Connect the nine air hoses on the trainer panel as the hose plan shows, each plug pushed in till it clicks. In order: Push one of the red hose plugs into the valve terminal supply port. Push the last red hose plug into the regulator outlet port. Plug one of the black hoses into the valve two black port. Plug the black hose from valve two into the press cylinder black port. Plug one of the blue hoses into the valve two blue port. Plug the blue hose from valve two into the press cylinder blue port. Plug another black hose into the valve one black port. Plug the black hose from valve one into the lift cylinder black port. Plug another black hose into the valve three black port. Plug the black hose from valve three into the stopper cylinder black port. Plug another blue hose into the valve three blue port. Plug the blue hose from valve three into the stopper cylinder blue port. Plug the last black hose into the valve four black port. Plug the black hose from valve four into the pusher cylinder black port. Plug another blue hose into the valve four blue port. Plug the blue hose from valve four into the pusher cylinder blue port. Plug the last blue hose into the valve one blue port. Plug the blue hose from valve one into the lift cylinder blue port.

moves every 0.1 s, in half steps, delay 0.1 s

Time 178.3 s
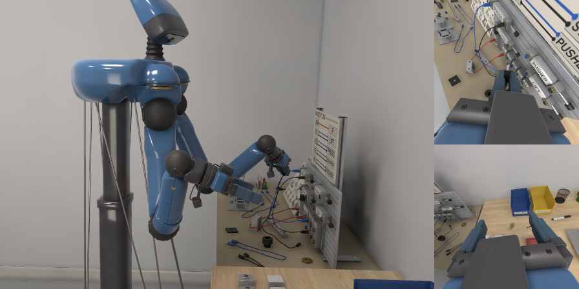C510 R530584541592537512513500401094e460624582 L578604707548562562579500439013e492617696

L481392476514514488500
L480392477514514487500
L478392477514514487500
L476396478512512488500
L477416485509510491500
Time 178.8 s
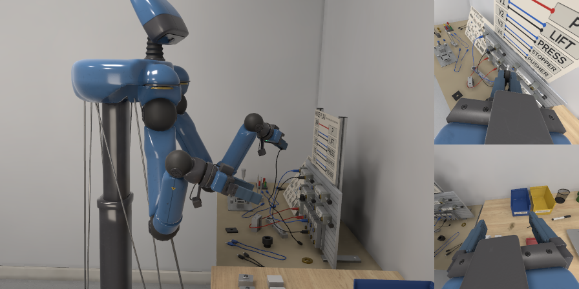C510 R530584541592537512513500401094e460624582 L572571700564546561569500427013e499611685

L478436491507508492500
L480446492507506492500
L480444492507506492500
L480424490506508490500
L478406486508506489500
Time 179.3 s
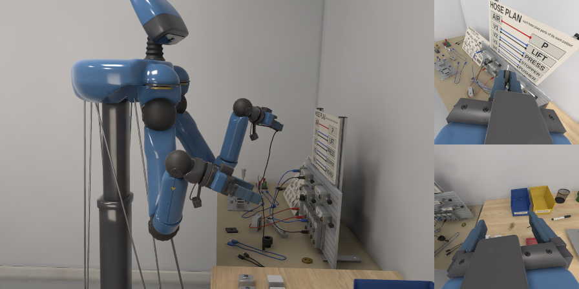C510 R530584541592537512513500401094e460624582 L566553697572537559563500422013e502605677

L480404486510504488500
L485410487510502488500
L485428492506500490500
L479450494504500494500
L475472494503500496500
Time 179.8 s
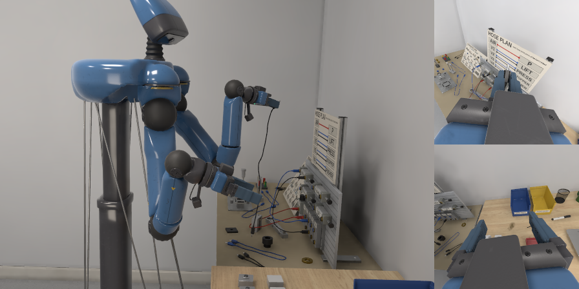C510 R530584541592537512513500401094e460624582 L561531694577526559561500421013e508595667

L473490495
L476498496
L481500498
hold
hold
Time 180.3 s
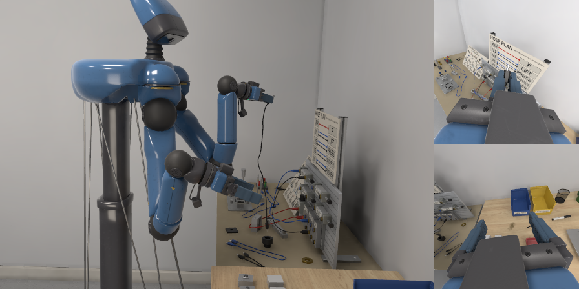C510 R530584541592537512513500401094e460624582 L555527692577524559561500421013e505593662

hold
L500500500
hold
hold
hold
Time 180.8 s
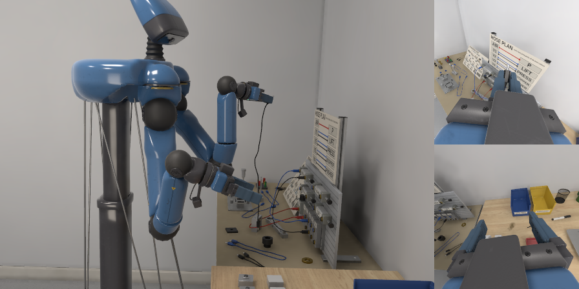C510 R530584541592537512513500401094e460624582 L555527692577524559561500421013e505593662

hold
hold
hold
hold
hold
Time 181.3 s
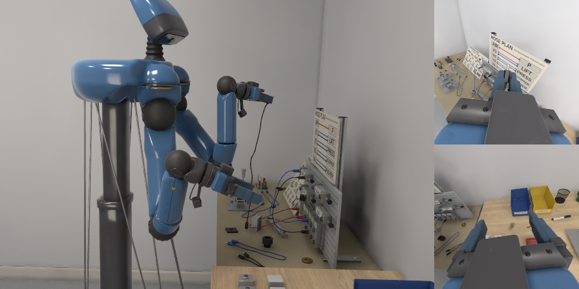C510 R530584541592537512513500401094e460624582 L555527692577524559561500421013e505593662

hold
hold
hold
hold
hold
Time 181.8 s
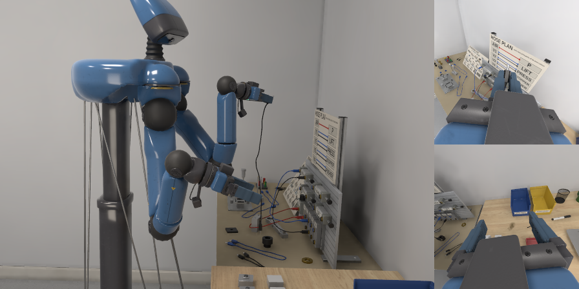C510 R530584541592537512513500401094e460624582 L555527692577524559561500421013e505593662

hold
hold
hold
L505500511
L511500523
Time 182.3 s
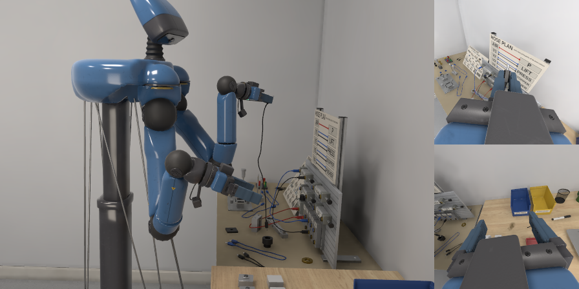C510 R530584541592537512513500401094e460624582 L555527692577524559561500421013e505593662

L518500536
L524500544
L526502548500504500500
L527504547500510500500
L528508544500514500500
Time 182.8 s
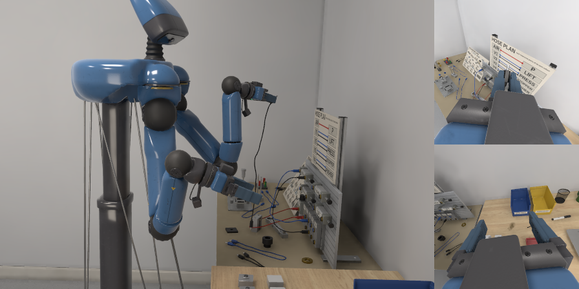C510 R530584541592537512513500401094e460624582 L561528703578524557559500419013e513594673

L531510545500516500500
L533508558500518500500
L532508571500520500500
L531508585500520500500
L529508595498520501500
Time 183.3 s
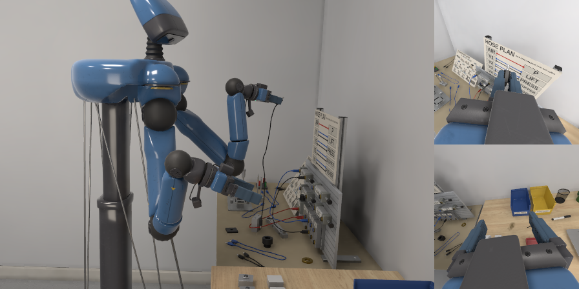C510 R530584541592537512513500401094e460624582 L569530717586524545547500412013e520596690

L521506597498524501500
L511504595499528503500
L498500592499530503500
L489496590499532503500
L480496590499532503500
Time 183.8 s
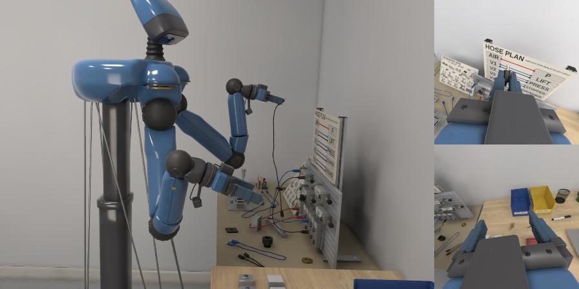C510 R530584541592537512513500401094e460624582 L573532746594527521522500402013e518596738

L472496592499534503500
L467494592499536503500
L462492590499536503500
L463490587499536503500
L465490584500536500500
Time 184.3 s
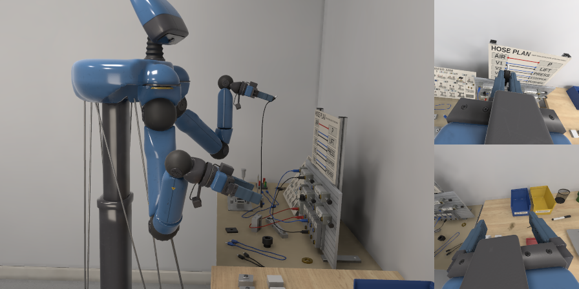C510 R530584541592537512513500401094e460624582 L565531769595529493493500400013e503593765

L468492576500534500500
L469496569500532500500
L470518557501528502500
L472544547501520502500
L475568535500510500500
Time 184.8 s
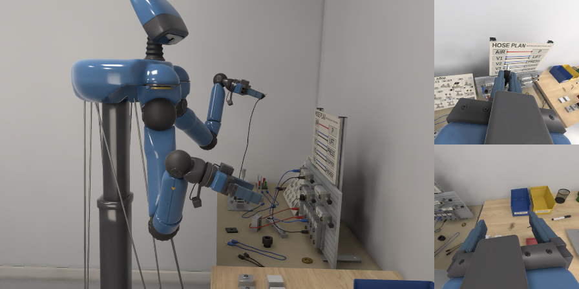C510 R530584541592537512513500401094e460624582 L556531789588530464462500407013e489586780

L477584525
L477588516
L476584510501500502500
L479574503
L486562498
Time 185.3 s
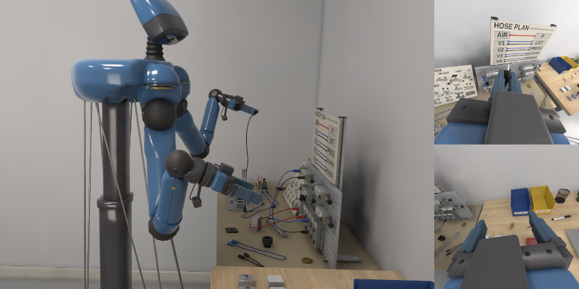C510 R530584541592537512513500401094e460624582 L549553796586530460458500409013e480598774

L488542484
L488524475
L493510481
hold
L499500498
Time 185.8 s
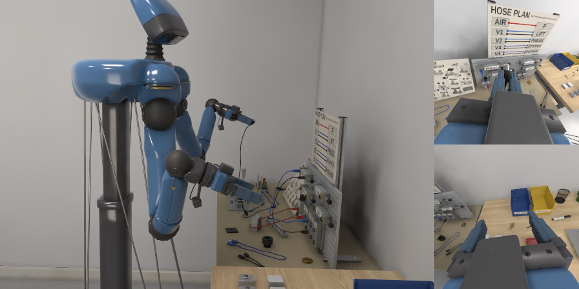C510 R530584541592537512513500401094e460624582 L546563792586531460458500409013e476606767

hold
hold
hold
hold
hold
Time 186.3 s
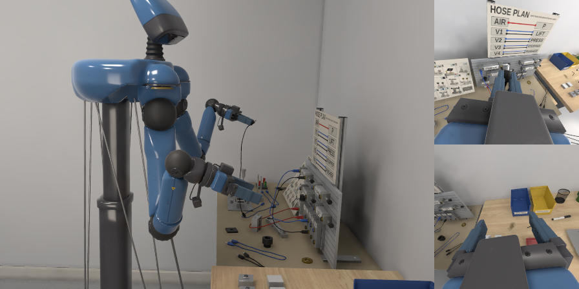C510 R530584541592537512513500401094e460624582 L546563792586531460458500409013e476606767

hold
hold
hold
L494498474
L486498449
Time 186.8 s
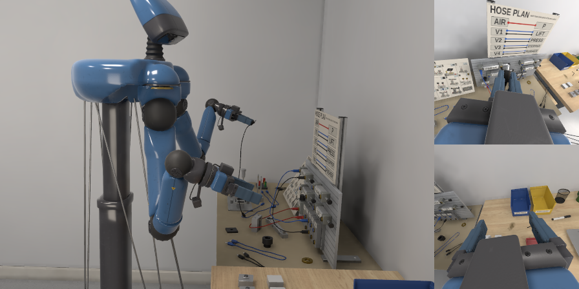C510 R530584541592537512513500401094e460624582 L546563792586531460458500409013e476606767

L482500435
L480500432
L484498432
L489498432
L494502434
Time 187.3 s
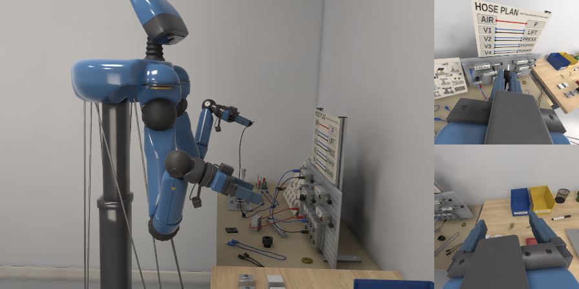C510 R530584541592537512513500401094e460624582 L542563775586531461458500409013e474612758

L498510436
L501536439
L505562442
L508578443501500502500
L514582442504496507500
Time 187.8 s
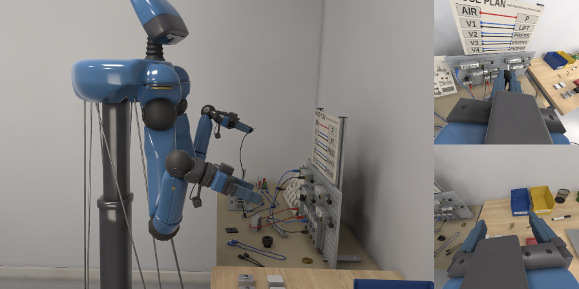C510 R530584541592537512513500401094e460624582 L542571758586531460458500409013e471620743

L530582452505488515500
L546582466509482522500
L556580477511480528500
L562578485510478529500
L565576488508478530500
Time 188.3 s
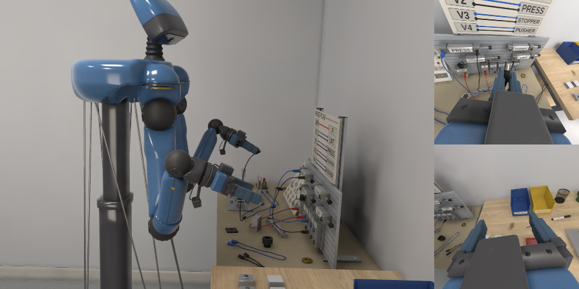C510 R530584541592537512513500401094e460624582 L553596746583549475471500404013e466626722

L565578488508478530500
L563576487506478530500
L563574487505478529500
L565576488504478527500
L564584491502482526500
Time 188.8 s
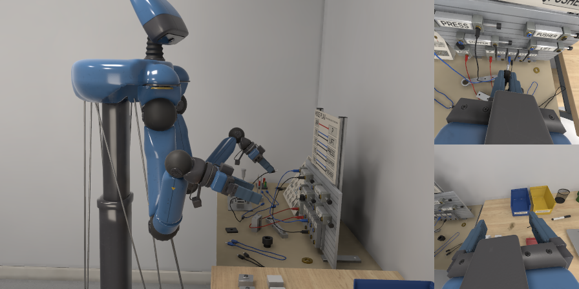C510 R530584541592537512513500401094e460624582 L569615742571570492489500401013e472625720

L560588495501488520500
L555590500500492513500
L553592503500494509500
L552592506501498506500
L550594507500500504500
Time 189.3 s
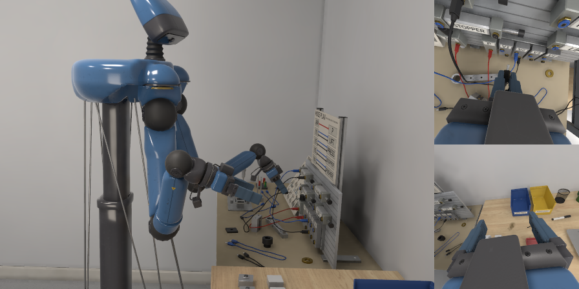C510 R530584541592537512513500401094e460624582 L587643741558582500500500400013e482623720

L547590506498500505500
L538572504
L529548504
L515524504500498500500
hold
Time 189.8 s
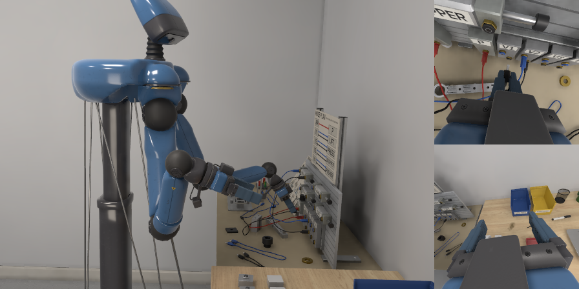C510 R530584541592537512513500401094e460624582 L597662742555584500499500400013e487621721

hold
hold
hold
hold
L504520498
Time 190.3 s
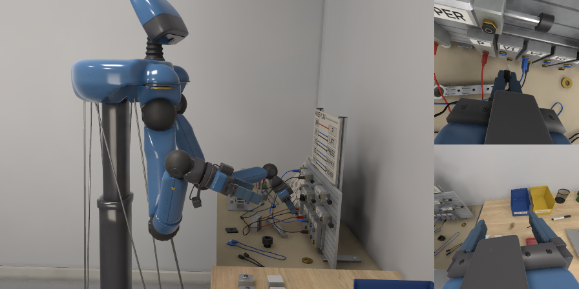C510 R530584541592537512513500401094e460624582 L597663742555584500500500400013e488620721

L506540495
L508556494
L510560493500500500500
L516552492
L524538495
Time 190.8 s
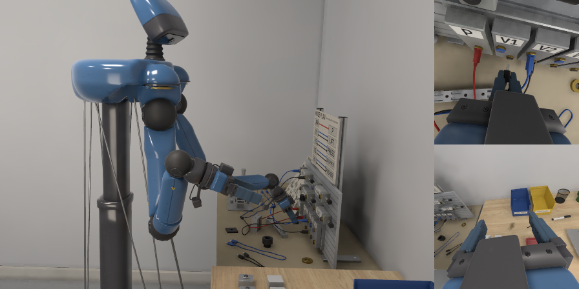C510 R530584541592537512513500401094e460624582 L600677741555584500500500400013e491619721

L521520497
L517504498
L515498499
L513498500
hold
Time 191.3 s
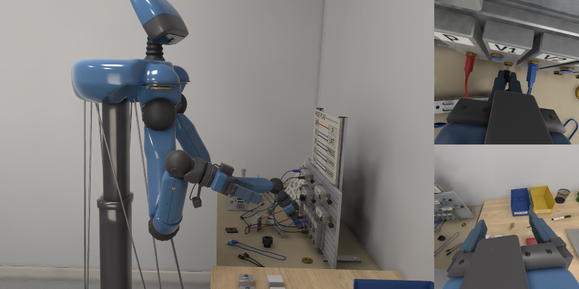C510 R529584541592537512513500401094e460624582 L604680740554584500500500400013e496616722

hold
L507498501
hold
hold
L513498500
L518496500
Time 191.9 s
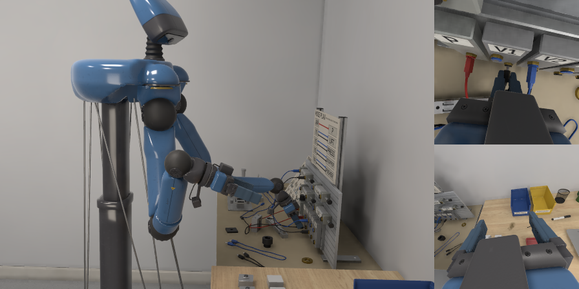C510 R529584541592537512513500401094e460624582 L604680740554584500500500400013e496616722

L520496499
L522496500
L527494500
L530494501
L527494500
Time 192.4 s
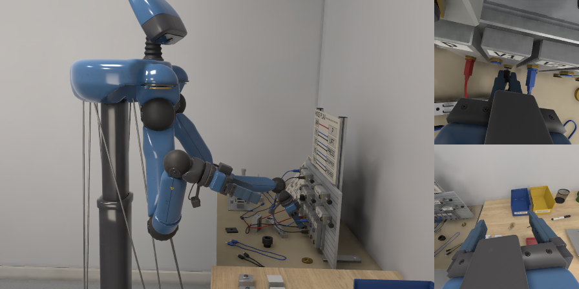C510 R529584541592537512513500401094e460624582 L606680740553585500500500400013e499615723

hold
hold
hold
L516494501
L509496500
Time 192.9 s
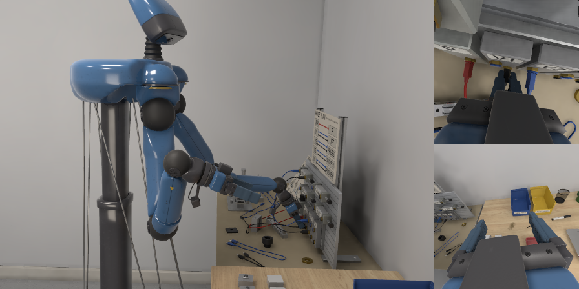C510 R529583541592537512513500401094e460624582 L607680740552585500500500400013e500614723

L503496501
L497498499
L497498499
L497498499
hold
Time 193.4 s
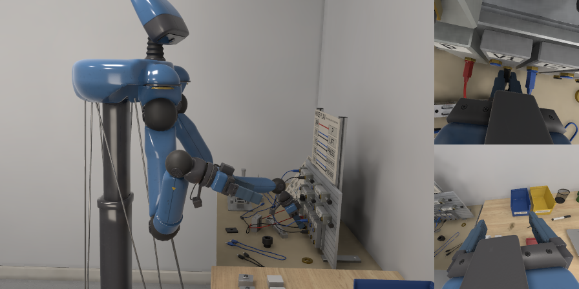C510 R530584541592537512513500401094e461624582 L607680740554584500500500400013e498616722

hold
L500498500
L502498499500500500510
L502498499500500500505
hold
hold
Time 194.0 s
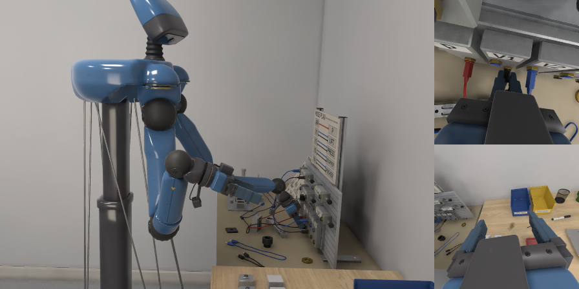C510 R530584541592537512513500401094e460624582 L607680740554584500500500400013e498615722

L500498500
hold
hold
hold
hold
L494480501
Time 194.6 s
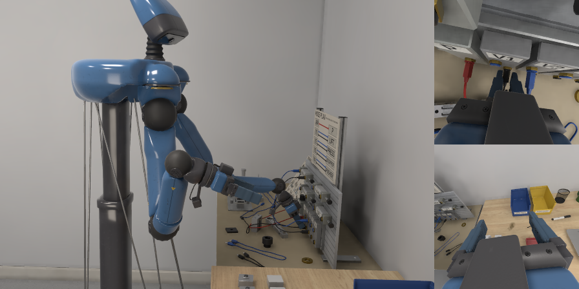C510 R530584541592537512513500401094e460624582 L607680740555584500500500400018e498615722

L487458500
L469438500
L453422501
L447412501499500498500
L447406501500500496500
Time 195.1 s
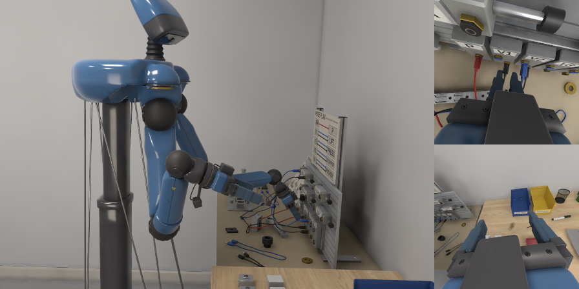C510 R530584541592537512513500401094e460624582 L600667740555584500500500400018e490619721

L447406501500500496500
L448408503500500496505
L444414509498494496500
L440428518499486498500
L442466531501476502500
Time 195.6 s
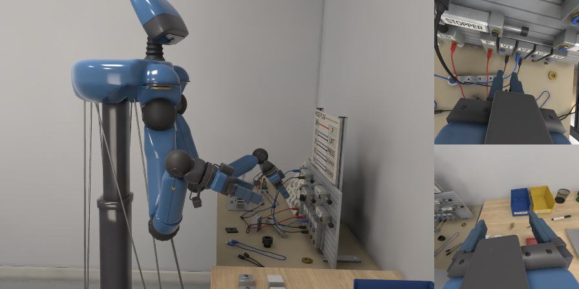C510 R530584541592537512513500401094e460624582 L585641741558581501502500400022e479623720

L447504542500466504500
L451526546498464505500
L455532549498464505500
L457534548498462505500
L455534544498462505500
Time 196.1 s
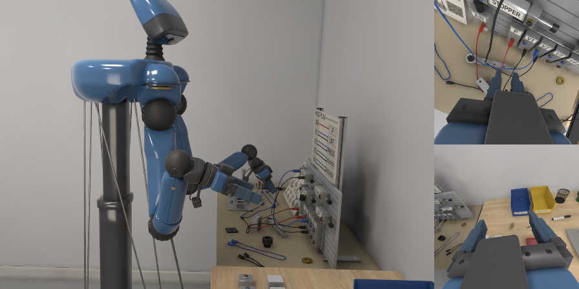C510 R530584541592537512513500401094e460624582 L570641752553583517531499405023e470626718

L458532545498464505500
L460532546498464505500
L467532545498464505500
L474534546497462504500
L478534546497462504500
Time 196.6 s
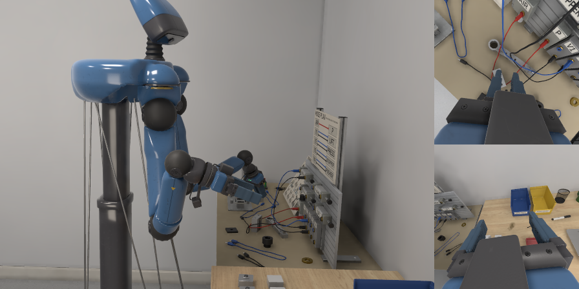C510 R530584541592537512513500401094e460624582 L558652766539586533565499424023e466626717

L479534544497464504500
L477532545497464504500
L478532546497464504500
L477532545496464502500
L477534545496464502500
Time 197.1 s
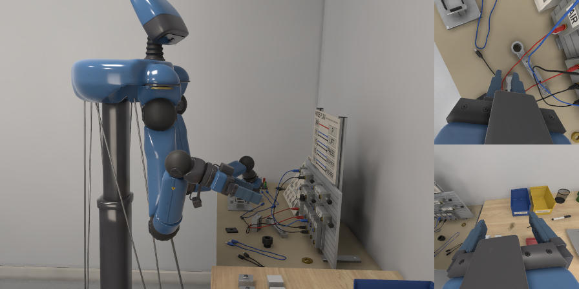C510 R530584541592537512513500401094e460624582 L553660778525588540586500449023e469626719

L475536545496464502500
L473540544496462502500
L472542543495464503500
L472542543494464501500
L470544544496464500500
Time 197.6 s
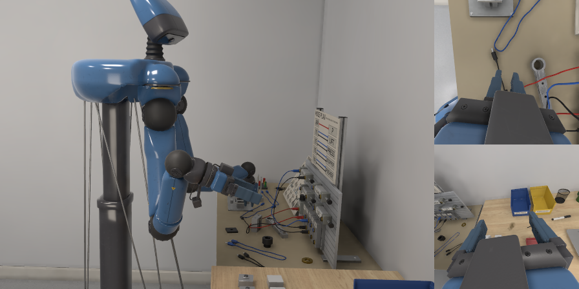C510 R530584541592537512513500401094e460624582 L545672791507591542599500485023e474624725

L472542543496466500500
L478532533496472500500
L485522523498480501500
L492512511498490501500
hold
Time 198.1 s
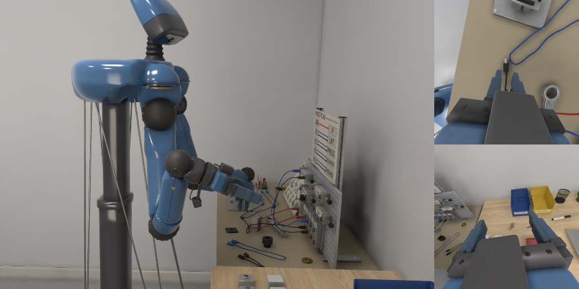C510 R530584541592537512513500401094e460624582 L539682800496592539599500511023e478622730

hold
hold
hold
hold
L500516509502504499500
L499532516502506499500
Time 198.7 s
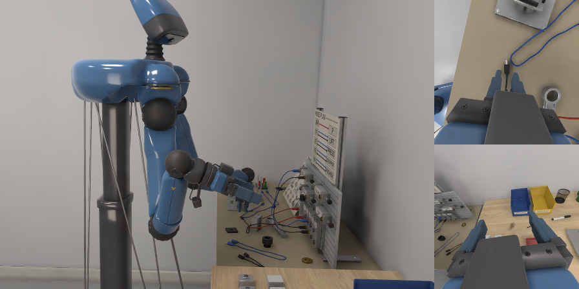C510 R530584541592537512513500401094e460624582 L539682800496592539599500511023e478622730

L497536512500504500500
L499534507500504500500
L501530502
L500524500
L500512500
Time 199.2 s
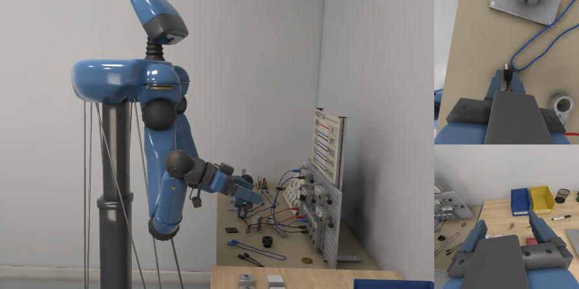C510 R530584541592537512513500401094e460624582 L539692803497592539600500508023e479622731

hold
L500500500
L500500500500500500476
hold
hold
hold
